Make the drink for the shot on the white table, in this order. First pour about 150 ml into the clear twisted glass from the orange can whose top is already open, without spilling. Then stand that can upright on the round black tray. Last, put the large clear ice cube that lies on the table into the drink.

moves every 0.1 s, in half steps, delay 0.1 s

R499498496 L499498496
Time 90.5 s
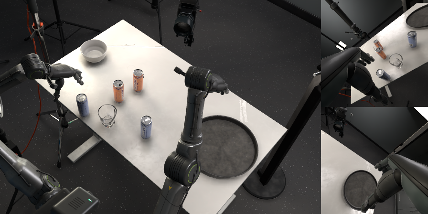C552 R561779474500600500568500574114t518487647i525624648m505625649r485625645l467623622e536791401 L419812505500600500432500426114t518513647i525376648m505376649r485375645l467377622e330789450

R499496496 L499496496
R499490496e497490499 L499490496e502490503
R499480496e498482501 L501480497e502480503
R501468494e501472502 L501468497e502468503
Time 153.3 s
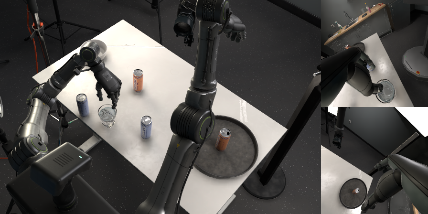C552 R561709474500600500568500574114t518487647i525624648m505625649r485625645l467623622e536721401 L459832506494599492420500559035t518481648i518407649m508448588r489452578l475454571e385831505

hold
hold
hold
hold
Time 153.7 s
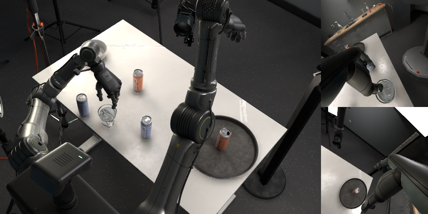C552 R561709474500600500568500574114t518487647i525624648m505625649r485625645l467623622e537721401 L459832506494599492420500559035t518481648i518407649m508448588r489452578l475454571e385831505

hold
hold
hold
hold
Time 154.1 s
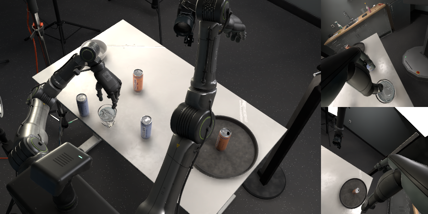C552 R561709474500600500568500574114t518487647i525624648m505625649r485625645l467623622e537721401 L459832506494599492420500559035t518481648i518407649m508448588r489452578l475454571e385831505

done
